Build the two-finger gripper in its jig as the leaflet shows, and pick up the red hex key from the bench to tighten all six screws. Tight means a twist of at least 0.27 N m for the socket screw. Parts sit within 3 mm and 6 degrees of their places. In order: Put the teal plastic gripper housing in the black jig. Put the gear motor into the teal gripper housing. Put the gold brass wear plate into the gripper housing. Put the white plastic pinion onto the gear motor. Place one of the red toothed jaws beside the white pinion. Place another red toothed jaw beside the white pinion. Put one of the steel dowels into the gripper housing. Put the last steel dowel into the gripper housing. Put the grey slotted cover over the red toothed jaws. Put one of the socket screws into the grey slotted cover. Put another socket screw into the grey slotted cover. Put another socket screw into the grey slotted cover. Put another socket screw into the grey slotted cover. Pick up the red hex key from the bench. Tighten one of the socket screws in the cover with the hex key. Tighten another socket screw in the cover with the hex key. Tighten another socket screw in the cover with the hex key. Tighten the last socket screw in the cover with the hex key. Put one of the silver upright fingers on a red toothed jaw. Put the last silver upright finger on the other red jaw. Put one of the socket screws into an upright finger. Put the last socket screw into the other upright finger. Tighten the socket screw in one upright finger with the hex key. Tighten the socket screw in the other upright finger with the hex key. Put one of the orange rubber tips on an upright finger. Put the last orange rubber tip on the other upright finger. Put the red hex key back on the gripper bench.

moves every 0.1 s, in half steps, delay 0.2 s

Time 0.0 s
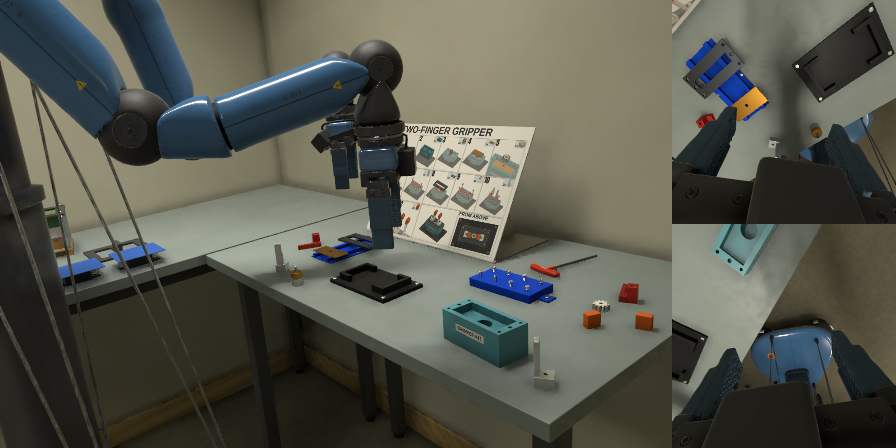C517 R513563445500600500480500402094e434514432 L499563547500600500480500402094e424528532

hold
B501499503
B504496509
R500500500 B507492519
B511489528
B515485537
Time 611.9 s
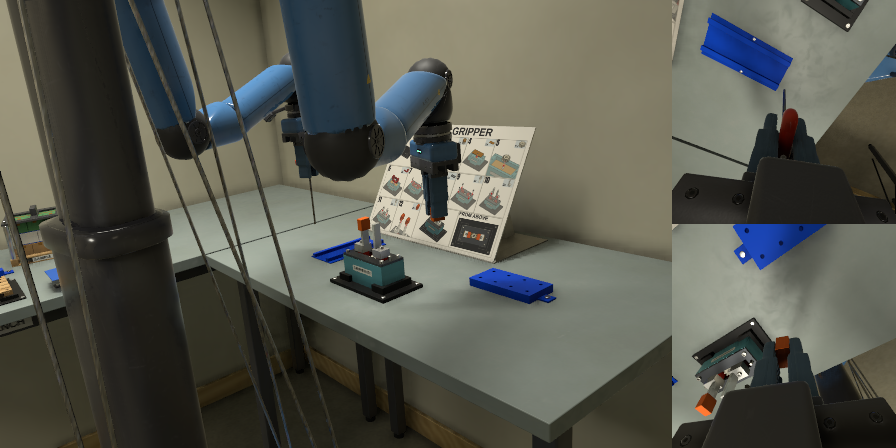C517 R536570496500600500530500405013e500525426 L478560564500600500442500419016e428524505

R432496549500474500500
R436504545500474500500
R444508542501476502500
R457510533501484502500
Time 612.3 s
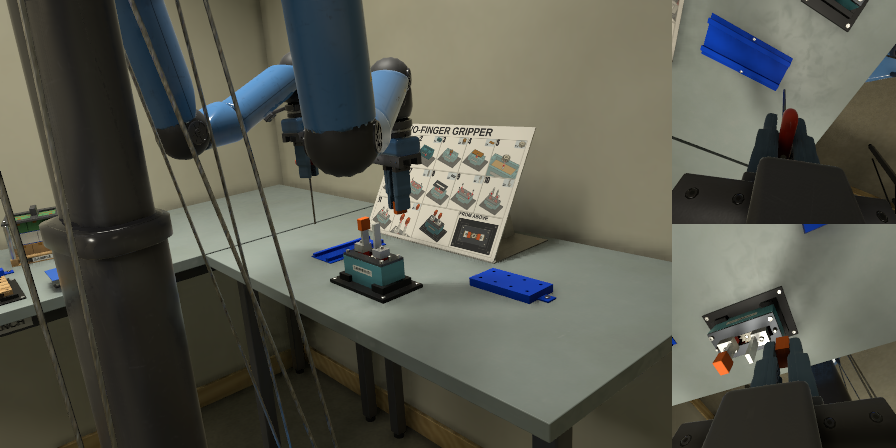C517 R519569508500600499551499414013e499524432 L478560564500600500442500419016e428524505

R470510523
R482510513
R491508508
hold
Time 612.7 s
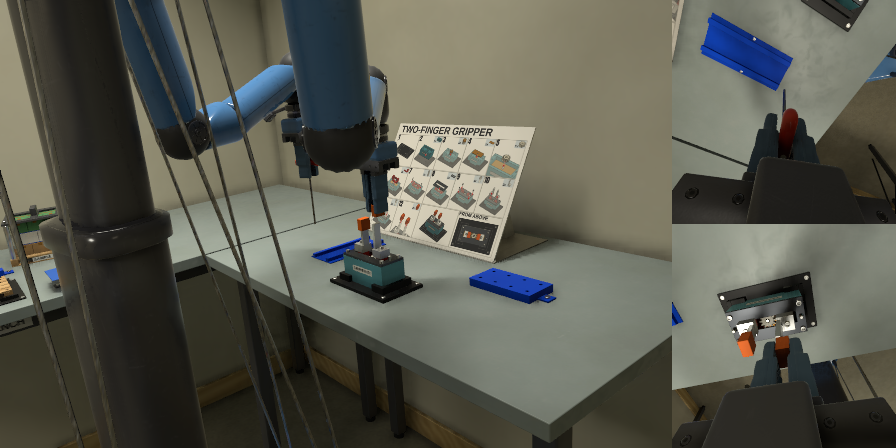C517 R512572514500600500557500418013e499524435 L478560564500600500442500419016e428524505

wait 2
R499500498
R499502498
hold
R500504500
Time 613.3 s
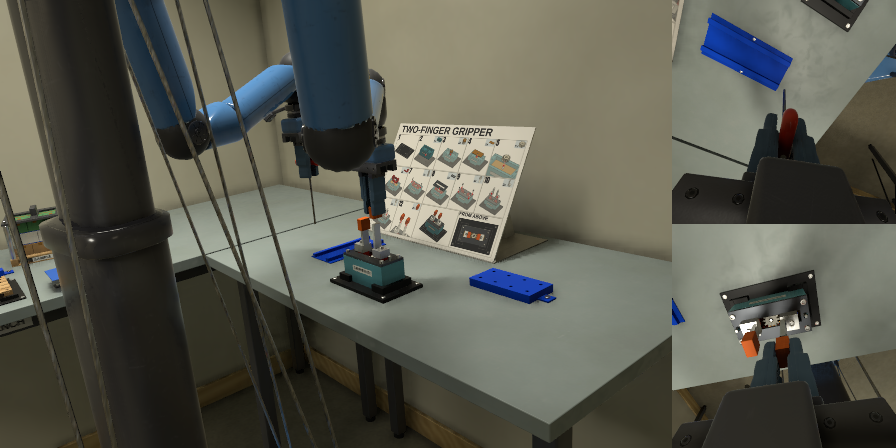C517 R511572514500600500556500417013e499524435 L478560564500600500442500419016e428524505

R500506500
R500506500
R500504500
R500504500
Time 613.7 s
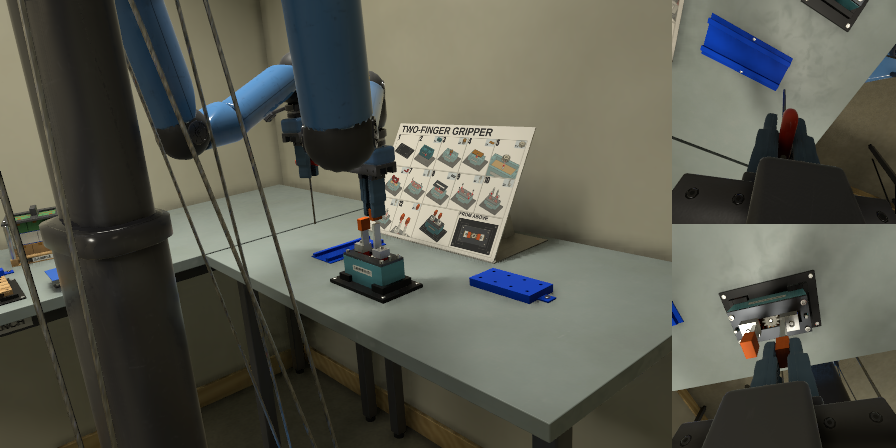C517 R511573514500600500556500417013e499524435 L478560564500600500442500419016e428524505

R499504498
hold
hold
R500500500
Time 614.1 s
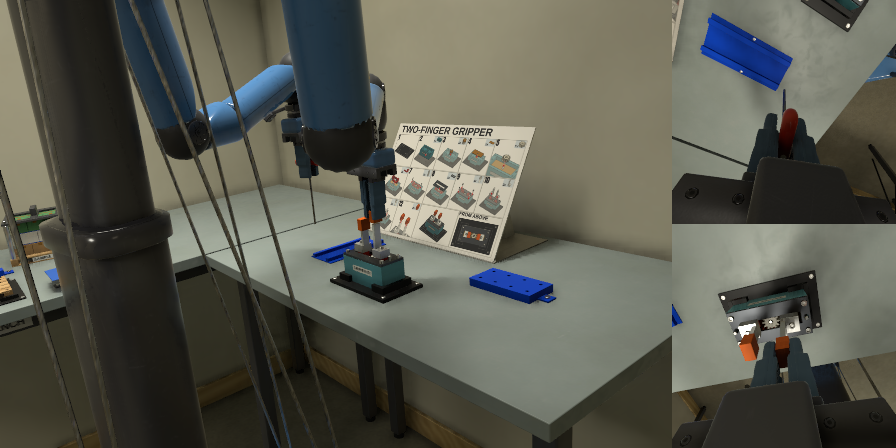C517 R511574514500600500556500417013e499524435 L478560564500600500442500419016e428524505

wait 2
R500500500
R500502500
R500504500
R500504500
R500506500
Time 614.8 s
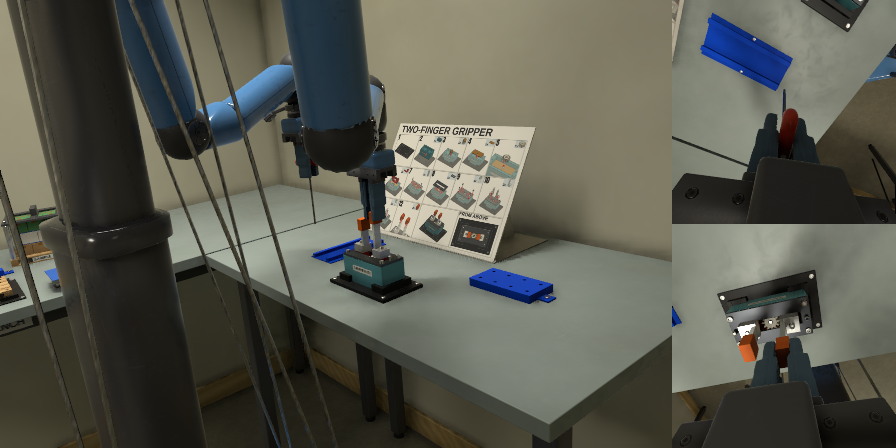C517 R511575514500600500556500417013e499524435 L478560564500600500442500419016e428524505

hold
R500504500
hold
hold
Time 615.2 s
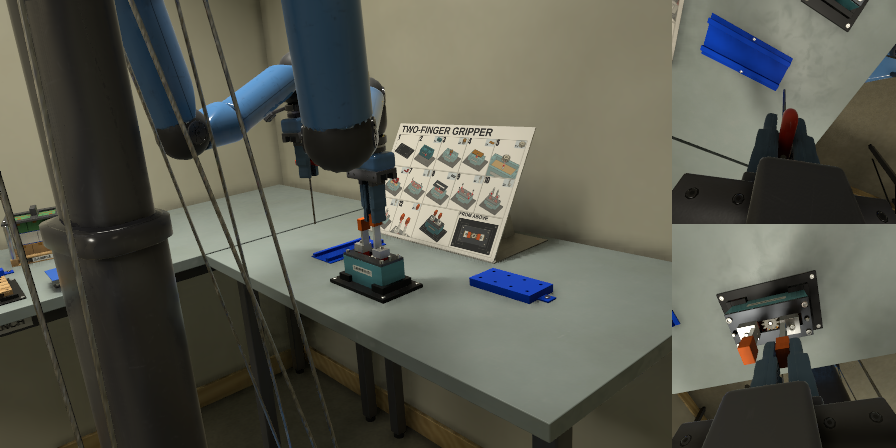C517 R511576514500600500556500417013e499524435 L478560564500600500442500419016e428524505

hold
R499504498
R500506500
R500508500
R500510500
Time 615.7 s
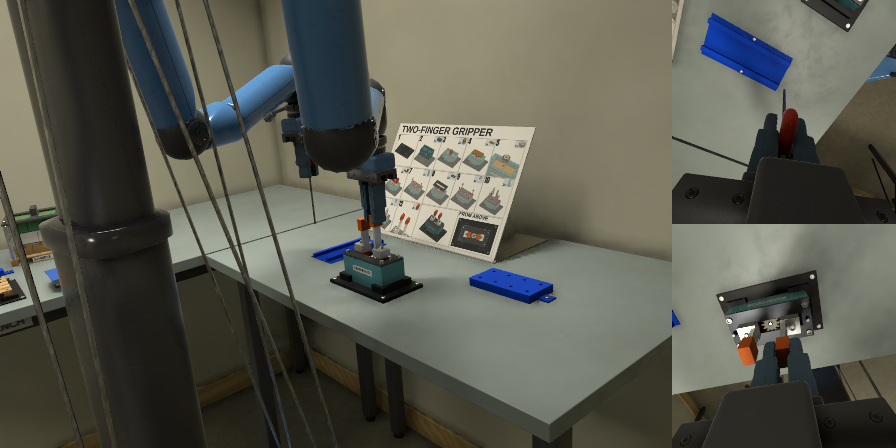C517 R511577514500600500556500417013e499524435 L478560564500600500442500419016e428524505

R499512498
R500510500
R500510500
R502512499
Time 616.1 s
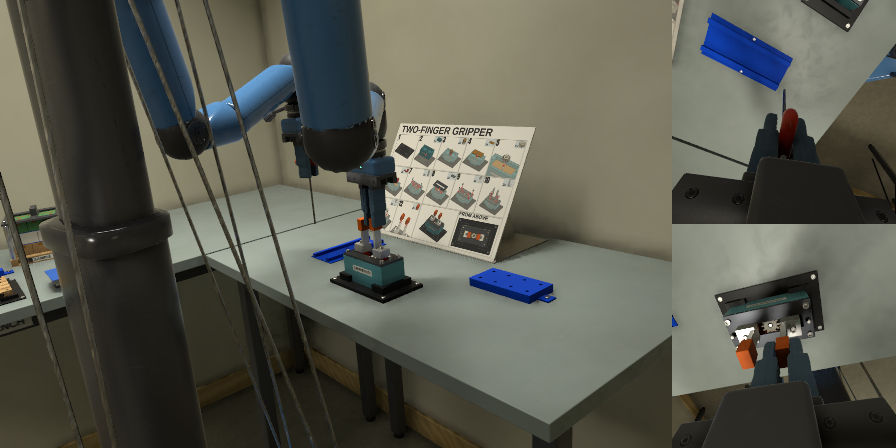C517 R511578514500600500556500417013e499524435 L478560564500600500442500419016e428524505

R502514499
R500516497
R500516500
R500516500
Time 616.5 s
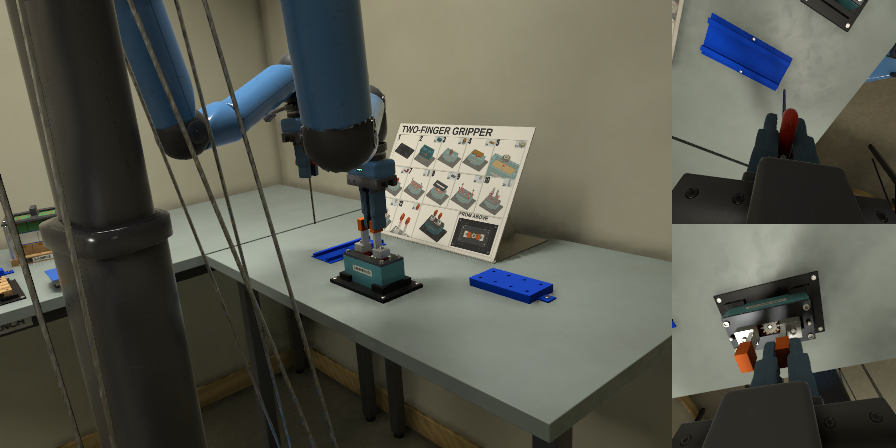C517 R511580514500600500556500417013e499524435 L478560563500600500442500419016e428524505

hold
hold
hold
R500512497
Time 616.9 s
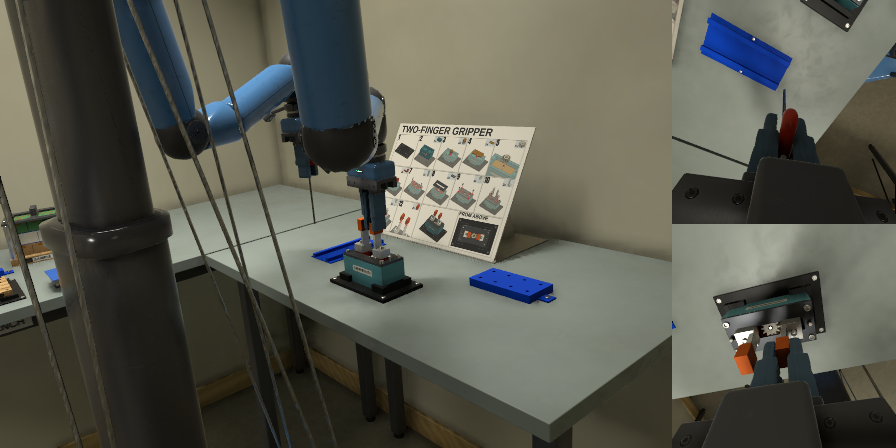C517 R511580514500600500556500417013e499524435 L478560563501600500442500419016e428524505

R500510497
R500506497
R500502497
R502500499
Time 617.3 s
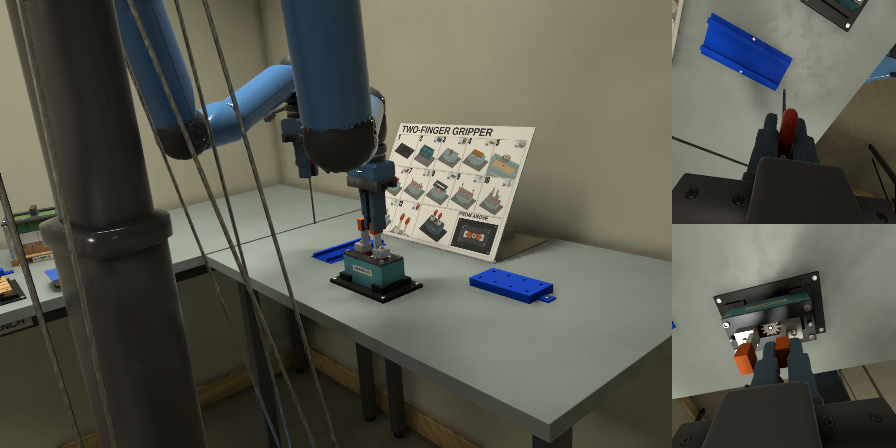C517 R511580514500600500556500417013e499524435 L478560564500600500442500419016e428524505

R500498500
R500496500
hold
hold
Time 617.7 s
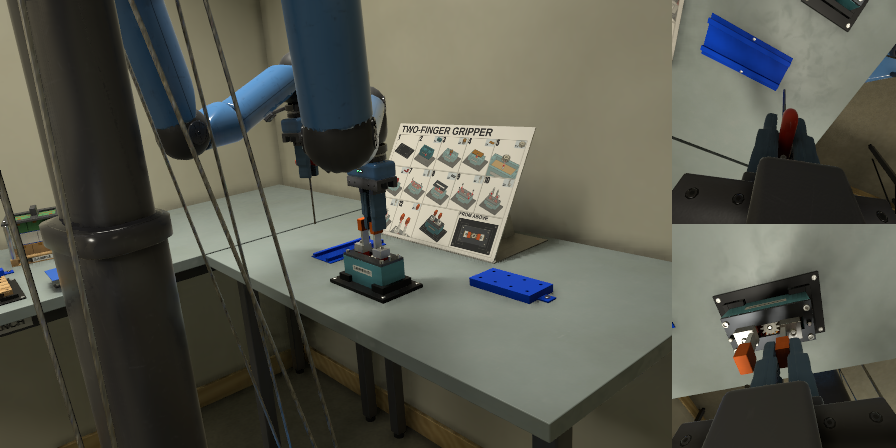C517 R511580514500600500556500417013e499524435 L478560564500600500442500419016e428524505

hold
R500502500
R500504500
R499504498
R499506498
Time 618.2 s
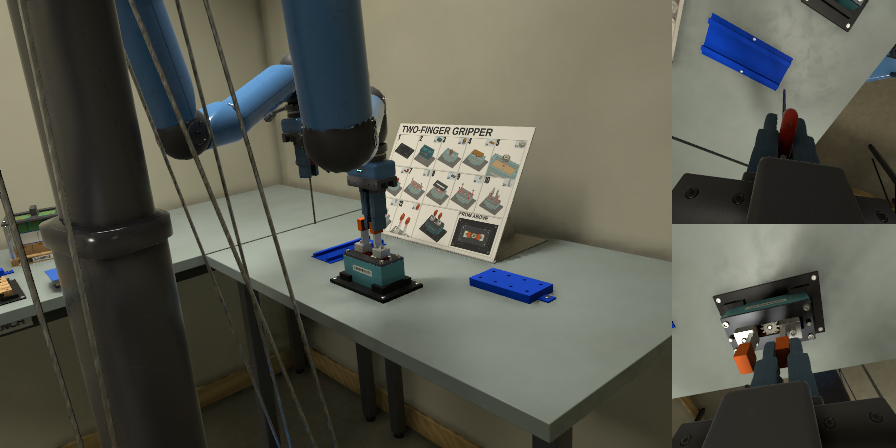C517 R511580514500600500556500417013e499524435 L478560564500600500442500419016e428524505

R500508500
hold
hold
R500508497500500500514
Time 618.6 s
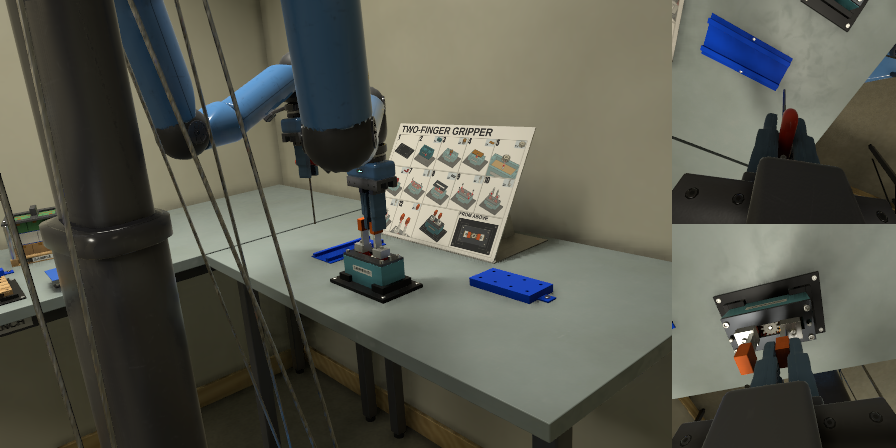C517 R511580514500600500556500417013e499524435 L478560563500600500442500419016e428524505

R500508497500500500509
hold
hold
hold
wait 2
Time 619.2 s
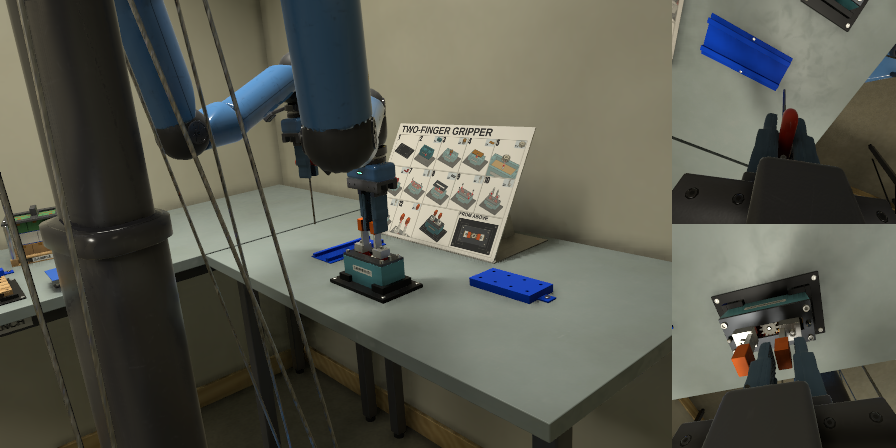C517 R511581514500600500556500417022e499524435 L478560564500600500442500419016e428524505

R500498500
hold
hold
hold
R500494500
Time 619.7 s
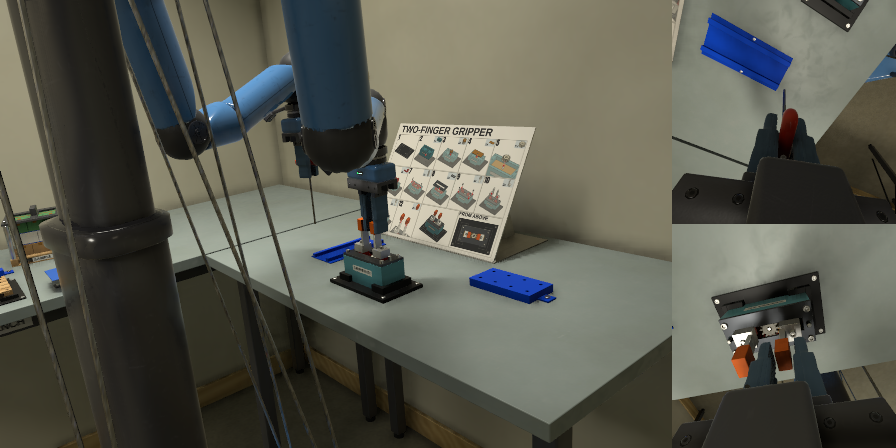C517 R511581514500600500556500417022e499524435 L478560564500600500442500419016e428524505

R500486500
R500478500
R499474498
R500470500
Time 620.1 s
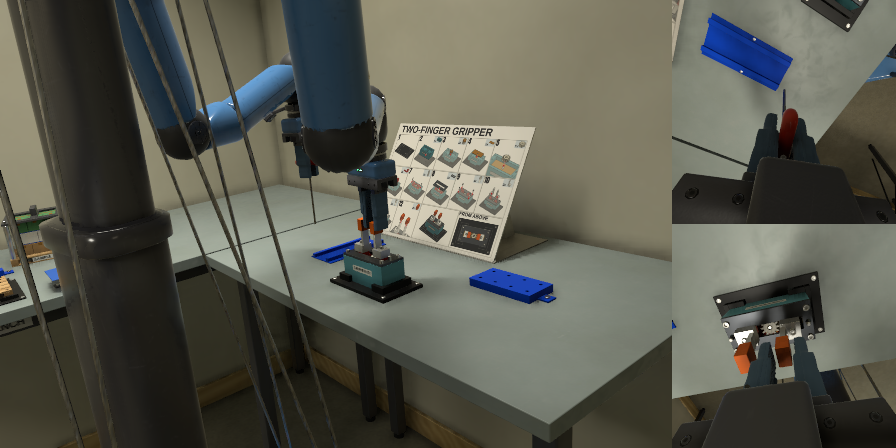C517 R511579514500600500556500417022e499524435 L478560564500600500442500419016e428524505

R500470500
R500470500
R502474496498500501500
R504482489498502504500
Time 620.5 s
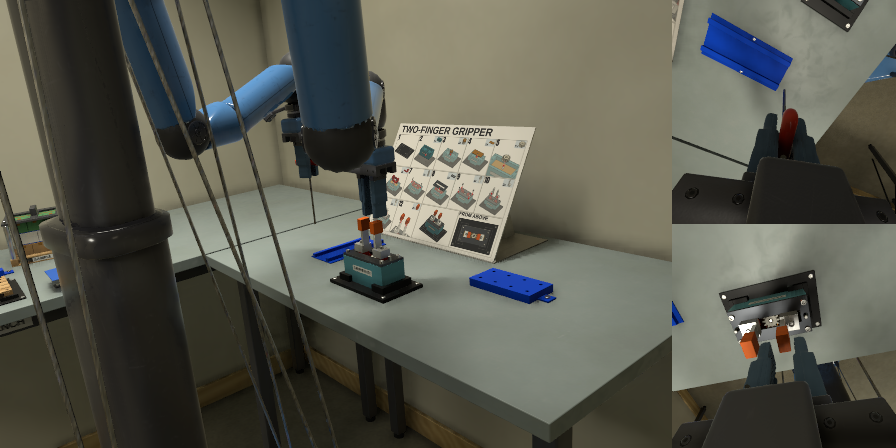C517 R511572514500600500556500417022e499524435 L478560564500600500442500419016e428524505

R507492484499504508500
R511500475497508515500
R513506469497512521505
R512510467498516525500
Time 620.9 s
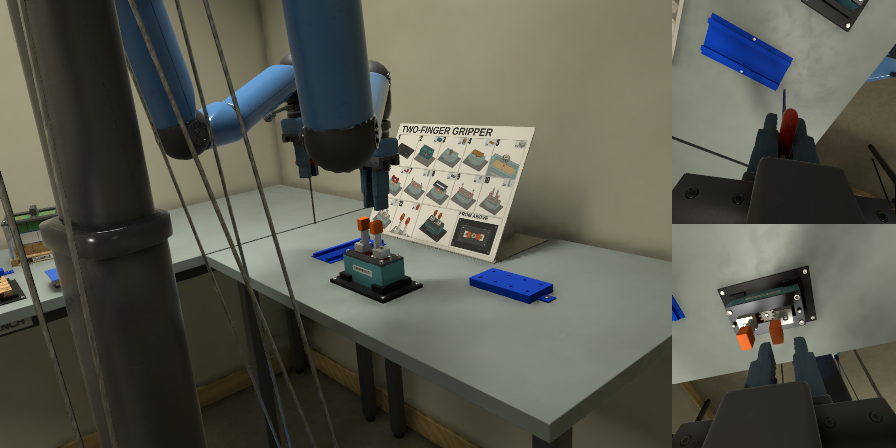C517 R512569510493600499554503416022e500524434 L478560564500600500442500419016e428524505

R510512468497518528500
R508512470497520528500
R505512472497520528500
R504512476499520527500
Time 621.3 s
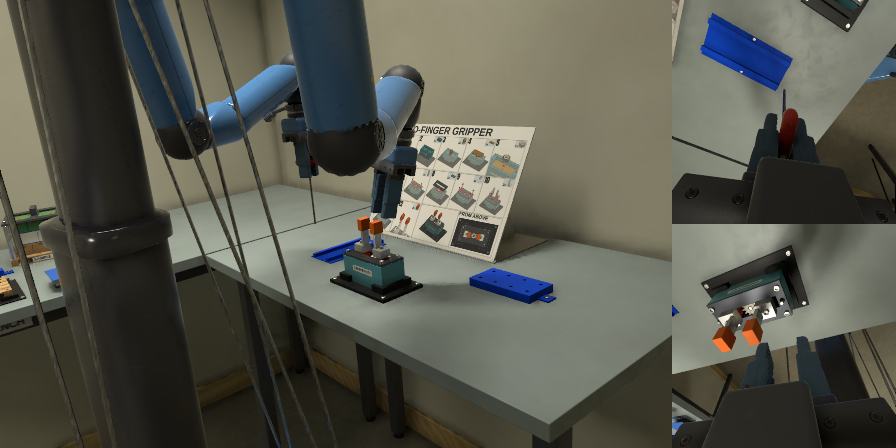C517 R515571504475597499542510410027e500524431 L478560564500600500442500419016e428524505

R503512479502522527500
R500510482502522527500
R500508484502522527500
R501508489503522526500
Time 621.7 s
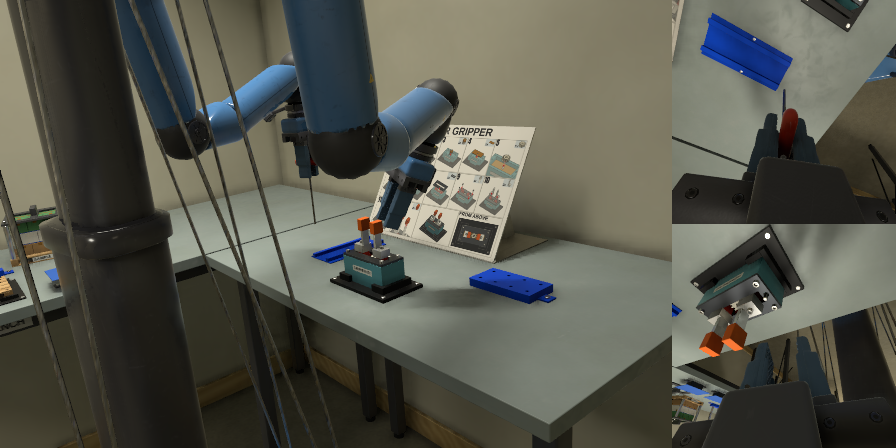C517 R515574499453588506521518404027e501525427 L478560564500600500442500419016e428524505

R501508492503522526500
R502506493502524524500
R503506495504524523505 L502500499
R503506497505524525500 L509500495500496500500
